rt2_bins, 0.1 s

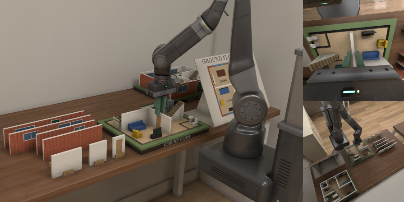R 351 161 903, 0 0 -100, 1 100 0, 15. Base. Camera -667 1121 1460, 70 -63 -35, -65 -76 6

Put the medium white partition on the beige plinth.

0 127 134 137 128 128 122 219 128 128 128
